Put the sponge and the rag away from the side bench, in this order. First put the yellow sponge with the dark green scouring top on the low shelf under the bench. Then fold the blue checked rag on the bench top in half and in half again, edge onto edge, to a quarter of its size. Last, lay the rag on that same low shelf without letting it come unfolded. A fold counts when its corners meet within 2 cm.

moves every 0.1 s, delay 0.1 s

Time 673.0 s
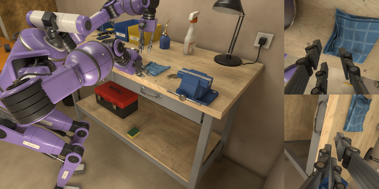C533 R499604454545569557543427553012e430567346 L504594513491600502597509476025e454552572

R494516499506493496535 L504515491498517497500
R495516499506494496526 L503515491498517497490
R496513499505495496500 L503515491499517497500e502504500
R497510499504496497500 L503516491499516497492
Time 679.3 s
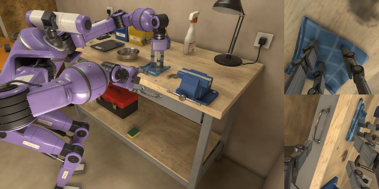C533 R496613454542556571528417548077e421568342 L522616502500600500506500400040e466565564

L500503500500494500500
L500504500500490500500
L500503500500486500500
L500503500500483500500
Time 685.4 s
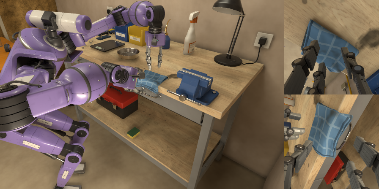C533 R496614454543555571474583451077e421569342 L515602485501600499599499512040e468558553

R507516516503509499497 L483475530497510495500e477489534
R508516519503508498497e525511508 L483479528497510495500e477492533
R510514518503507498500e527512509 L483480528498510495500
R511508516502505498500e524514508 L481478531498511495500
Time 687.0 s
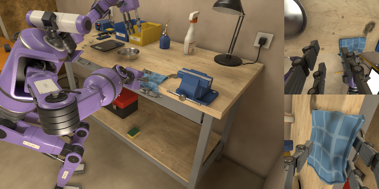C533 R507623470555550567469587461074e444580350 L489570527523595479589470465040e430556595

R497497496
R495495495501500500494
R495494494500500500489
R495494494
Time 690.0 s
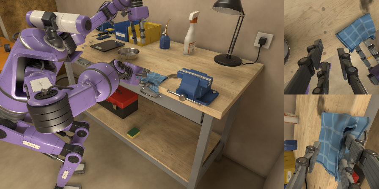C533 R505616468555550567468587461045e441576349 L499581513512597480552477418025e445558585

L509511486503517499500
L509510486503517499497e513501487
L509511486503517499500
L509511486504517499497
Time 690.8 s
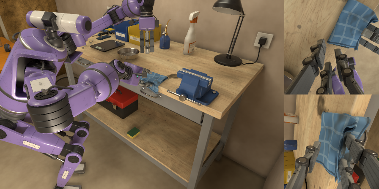C533 R505616468555550567468587461045e441576349 L507591500503599486501486401013e459561572

L509511486503517499500
L509511486504518499500
L510511486504518499500e510501483
L510511486503517499497
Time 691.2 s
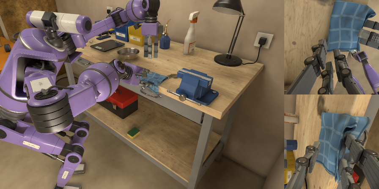C533 R505616468555550567468587461045e441576349 L511596494501600491474492404009e465564564

L510510486503517499500
L509512487503517499495
L509515487503517499500
L509517487503516499500
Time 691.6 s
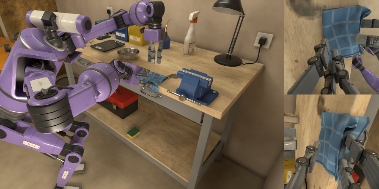C533 R505616468555550567468587461045e441576349 L516601488500600496449496414000e469565556

L507517490503512499500
L504517494502507500500
L502517497500504500500
L501517499
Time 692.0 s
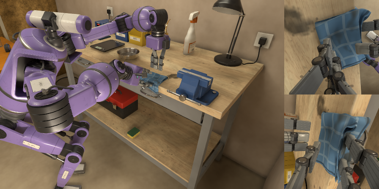C533 R505616468555550567468587461045e441576349 L519608484499600500434500425000e473569551

L500517500
L500517500e500504503
L500514500
L500510501
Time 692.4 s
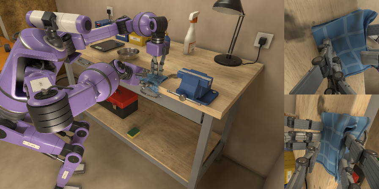C533 R505616468555550567468587461045e440576349 L519616483500600500433500426000e473572552

R497499498
R495498495500500500508 L500502500
R493497492
R492497491500500500515
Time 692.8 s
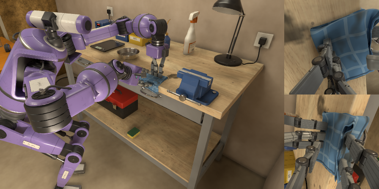C533 R504615467555550567468587461045e439576348 L519618483500600499433500426000e473573553

R491499490
R491503491500500500521
R493508493 L501502501
R497512496500500500506 L502502503
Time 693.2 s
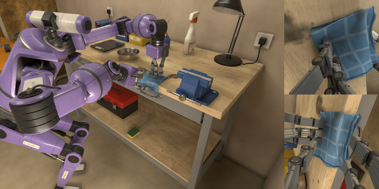C533 R500615463555550567469587461066e432573345 L519618483500600500433500426000e473573553

R500515499 L503502504
R503515503500500501504 L504502505
R506513507e513505505 L504502505
R508511509500500500500 L504502505
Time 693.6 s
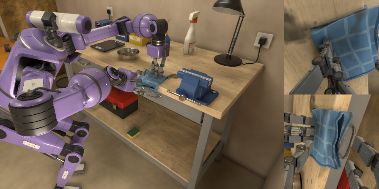C533 R500621462555550567468587461075e433575345 L520618485500600499433500426000e473573553

R509506510 L504502505
R508504509 L503502503501500500500
R505501506 L502502502
hold
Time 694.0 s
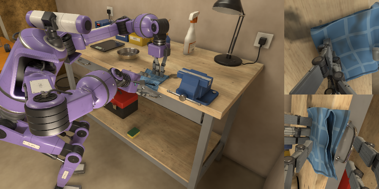C533 R503624466555550567468587461075e439578348 L521618486500600500433500426000e473573553

R501500500
hold
hold
hold
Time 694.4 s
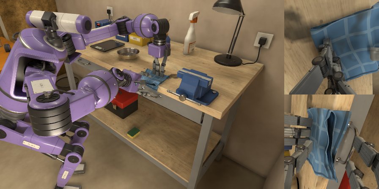C533 R504624467555550567468587461075e440579348 L521618486500600500433500426000e473573553

hold
R499500499503500498497 L501502502
R498500498506500495494 L502502503
R498500496508501493500e488515491 L503502503500500500500e500501500
R497500496510501492500e486522490 L504502504e500500500
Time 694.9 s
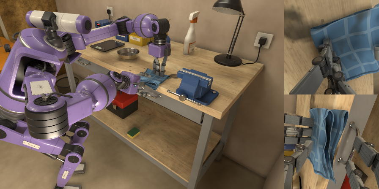C533 R503624466558543570473590467075e438580347 L522618487500600500433500426000e473573553

R496501499509500493500e488529492 L503502504e500502502
R497500501507500495495e490537493 L502502503e500502501
R499499499505501495500e488541493 L502502502
R500499497505501495500e487540496 L502502502
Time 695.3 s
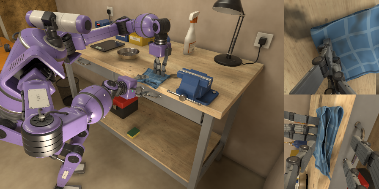C533 R502624466561529573481596478064e433592343 L523618488500600500433500426000e473573554

R500500497505501496495e487538497 L502502502
R500500498507501494500e483552501 L503502503
R499499499510501492496 L504502504
R499498498510501492500 L504502504
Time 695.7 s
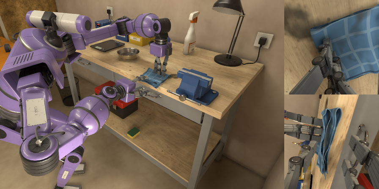C533 R501624464564517575489599487057e427611342 L524618489500600500433500426000e472573554

R499499498508501493500 L503502503
R500499499505501495500
hold
hold
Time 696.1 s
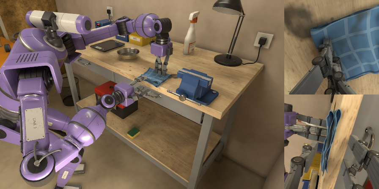C533 R501623463566504575498600497056e418632345 L525618490500600500433500426000e472573554

hold
hold
R502500502501501500497e500510505
R503500504501501500492e502514508
R504498505e505510507
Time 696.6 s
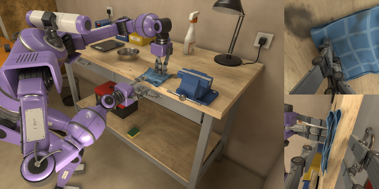C533 R501623464566503575498600498056e417634346 L525618490500600500433500426000e472573554

R505497505499500500487e507506506 L500502501
R504496504e506504505
R503496503500500500497e504503504
R501495502e503503503 L500502500
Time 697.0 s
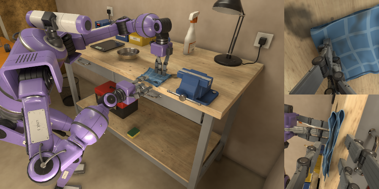C533 R503622466567504574498600497043e420638349 L525618490500600500433500426000e472573554

R500496501e501502502 L499502499
Re500501501 L497502497
L496502496
L496502496
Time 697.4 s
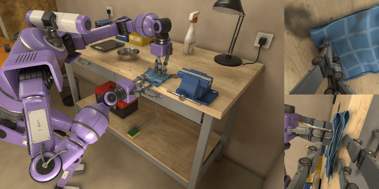C533 R503620466567503574498600497040e420639350 L524618490500600500433500426000e472573554

L496502495
L496502495
L496502495
L496502496
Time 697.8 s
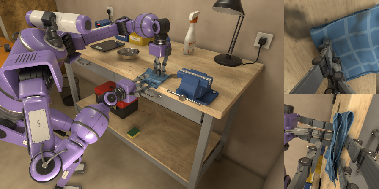C533 R503620466567503574498600497040e420639350 L523618488500600500433500426000e473573554

L497502496
hold
hold
hold
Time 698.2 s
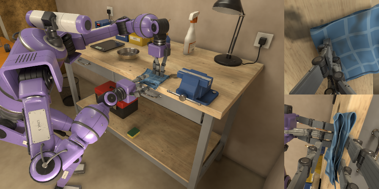C533 R503620466567503574498600497040e420639350 L522618487500600500433500426000e473573553

L499502498
L498502497
L497502496
L497502496
L497502497
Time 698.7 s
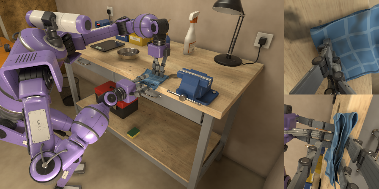C533 R503620466567503574498600497040e420639350 L521618486500600500433500426000e473573553

R500500500500500500492
hold
R501501500500500500482e498506502
R501502500e497508504
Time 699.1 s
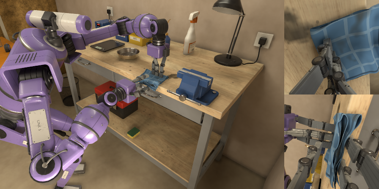C533 R503620466567503574498600497036e420639350 L520618485500600500433500426000e473573553

R500502500500500500490e497508504
R500503500e498508504
R501504501500500500493e498508504
R502504501e498508505
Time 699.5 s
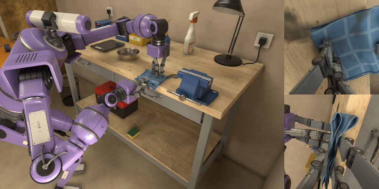C533 R503621466567503575498600497013e419642352 L520618485500600500433500426000e473573553

R502503501e498507505
R501502501e499505503
Re500502501
hold
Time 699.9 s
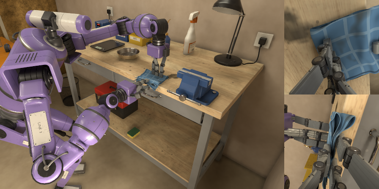C533 R504622467567503575498600497005e419645354 L520618485500600500433500426000e473573553

hold
hold
R500500500500500500495
hold
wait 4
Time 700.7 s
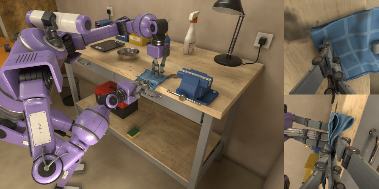C533 R504622467567503575498600497000e419645354 L520618485500600500433500426000e473573553

hold
hold
hold
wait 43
L500492500
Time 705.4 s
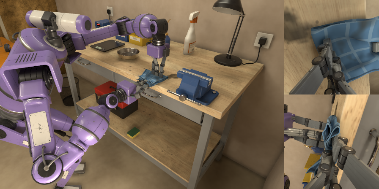C533 R504622467567503575498600497000e419645354 L520618485500600500433500426000e473573553

L500481500
L498468502
R500500500500500501500e500501500 L494461506499500499500e492473504
R501497500497500503500e508492498 L488459514497500497500e483468518
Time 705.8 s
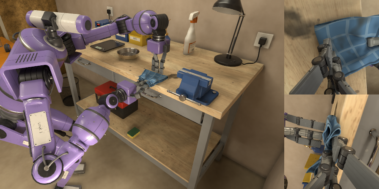C533 R504622467567503575498600497000e419645354 L520610485500600500433500426000e472570552

R501493500493499505500e517482495 L481461522496500496500e479476529
R501489501490499508500e526467491 L476463527496500495500
R501486502488499511500e534451489 L475465529495500495500
R501484501486499512500e536443491 L474465529495500496500
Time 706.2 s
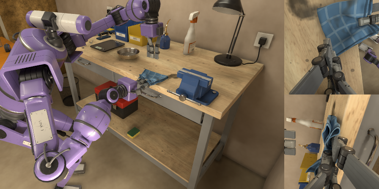C533 R504620467565515574490599489000e425638351 L512593494507600495433501426000e464559563

R501485500486498512500 L474466530495500496500
R502485499486498512500 L475465529495500495500
R502485499486499512500 L475466529496500495500
R501482497486499511500 L474466529496500496500
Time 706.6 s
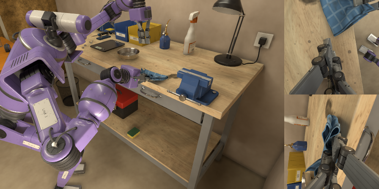C533 R505613467559541570473591468000e440614349 L501577507515598487433500426000e451555578

R500478496487499511500 L475466528495500496500
R500475493489499510500 L479472524496501496500
R500473492490500508500 L485479518497500497500
R500472490491500507500 L493489509
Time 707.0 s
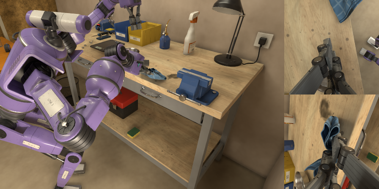C533 R505604465549563560460578452000e451600355 L490563519522595480433500426000e439554588

R500473491492500507500
R500478492493500506500 L500501500
R500484495495500504500
R500491497497500502500 L500500500
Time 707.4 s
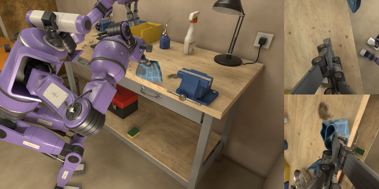C533 R505592461542575552453567442000e458590360 L488560521523595479433500426000e437553590

hold
hold
hold
hold
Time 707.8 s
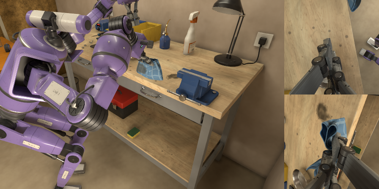C533 R505590460541577550451564441000e459589362 L488560521523595479433500426000e437553590

hold
hold
hold
hold
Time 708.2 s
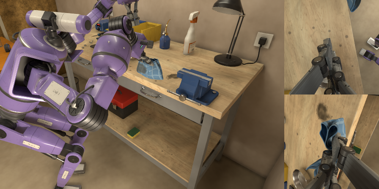C533 R505590460541577550452564441000e459589362 L488560521523595479433500426000e437553590

hold
hold
hold
hold
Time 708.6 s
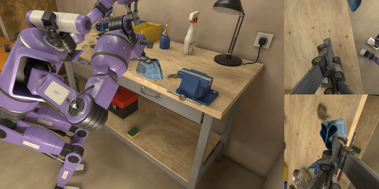C533 R505590460541577550452564441000e459589362 L488560521523595479433500426000e437553590

hold
hold
hold
hold
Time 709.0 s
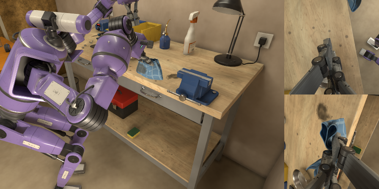C533 R505590460541577550452564441000e459589362 L488560521523595479433500426000e437553590

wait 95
R497500493499501501500
R494501484497501502500
R492501475496501504500
R490502469495502505500
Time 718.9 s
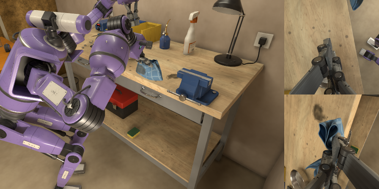C533 R503590455540579547450561439000e457588360 L488560521523595479433500426000e437553590

R489505468495502505500
R490511470495502504500
R492522475495502504500
R493533480496501503500e472497482
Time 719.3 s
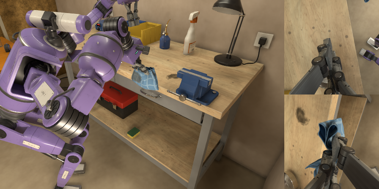C533 R499594442536584540444554437000e447585352 L488560521523595479433500426000e437553590

R495541488e471498483 Le501500499
R497545495
R499546498
R499547498
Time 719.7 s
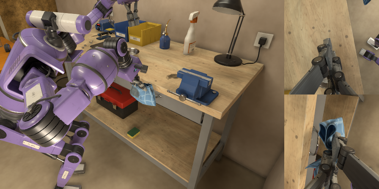C533 R497613437534586538442551436000e436584345 L488560521523595479433500426000e437553590

R499547498501501500500
R498546499501500499500
R499546499
R499546499
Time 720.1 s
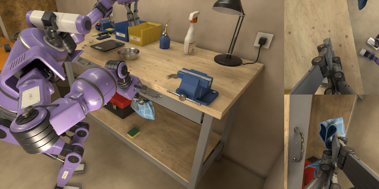C533 R496633437535586538443552436000e430587342 L488560521523595479433500426000e437553590

R499547499
R499546499501501499500e498517500
R499546499
R498545499
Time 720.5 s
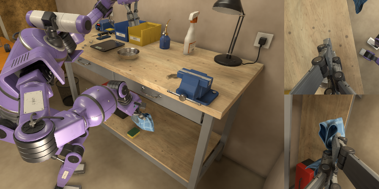C533 R496654436535585539443552437000e429595341 L488560521523595479433500426000e437553590

R499538499
R500528499
R500514499
R499504500
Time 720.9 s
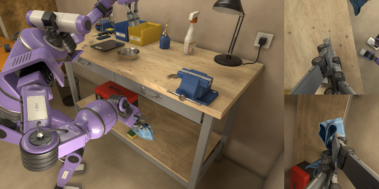C533 R496669436535585539443553437000e428605342 L488561521523595479433500426000e437553590

hold
hold
R500500500
hold
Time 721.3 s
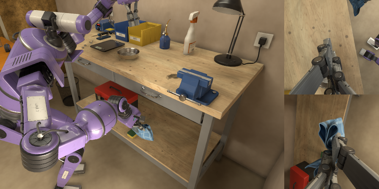C533 R496669436536585539443553437000e428606342 L488560521523595479433500426000e437553590

hold
R500501500 L500501500
R500506500e497515500 L501506500e508512498
R500514500e495535500 L502514500e518528496
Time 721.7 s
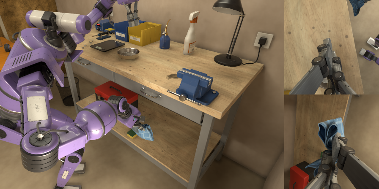C533 R496670436536585539443553437000e428606342 L488561521523595479433500426000e437553590

R500523500e495547501 L503523500500500501500e523539495
R501527500e495551502 L502527500e521540496
R501527500500500500500e495551503 L500527500e513533499
R500523500e497545503 L499523500e507525501
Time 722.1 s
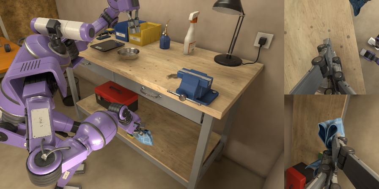C533 R496681436535585539443553437000e426624342 L489572521522595479433500426000e445569588

R500520500e498540503 L500520500e504521501
R500519500e498539503 L500519500e504519501
R500516501e498540504 L498515500e504517500
R500509500e499536504 L497508500e505513498
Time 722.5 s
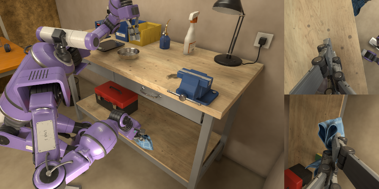C533 R496690436535585539442553437000e425643343 L489581521522595479433500426000e447579589

R500502500500500499500e499523504 L498502500
Re499509503
hold
L500501500
